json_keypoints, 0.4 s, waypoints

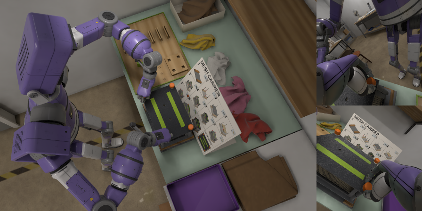R 432 -121 188, -1 0 -100, 95 30 -1, 18, tips 15 30 124, 25 62 125, 6 63 125, -10 43 56. L 363 110 190, 0 0 -100, 45 89 0, 17, tips 15 -30 124, 24 -62 125, 6 -63 125, -10 -43 56. Base. Camera 454 -413 1414, -2 35 -94, 100 -8 -5
{"right": {"points": [432.8, -120.6, 308.5, 414.1, -126.3, 188.6, 449.9, -114.9, 188.4], "thumb": [14.6, 30.1, 124.0], "index": [24.7, 62.4, 125.2], "middle": [5.6, 63.1, 124.6], "ring": [-10.0, 42.6, 56.0]}, "left": {"points": [362.8, 109.6, 309.6, 371.6, 126.4, 189.7, 354.7, 93.3, 189.6], "thumb": [15.2, -30.1, 124.2], "index": [23.8, -62.1, 125.3], "middle": [6.1, -62.6, 125.2], "ring": [-10.2, -42.6, 56.3]}, "base": [0.0, 0.0, 0.000]}

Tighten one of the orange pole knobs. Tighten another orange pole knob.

{"right": {"points": [433.4, -120.3, 308.7, 423.2, -114.9, 188.7, 443.3, -125.5, 188.7], "thumb": [16.6, 41.1, 121.0], "index": [22.7, 56.3, 123.2], "middle": [5.6, 58.1, 122.6], "ring": [-9.9, 41.9, 56.4]}, "left": {"points": [363.7, 107.8, 309.6, 374.2, 112.3, 189.6, 352.9, 105.1, 189.6], "thumb": [15.2, -41.2, 121.2], "index": [22.8, -57.1, 123.3], "middle": [6.1, -56.7, 123.3], "ring": [-10.2, -42.7, 56.2]}, "base": [-0.2, -0.1, 0.000]}
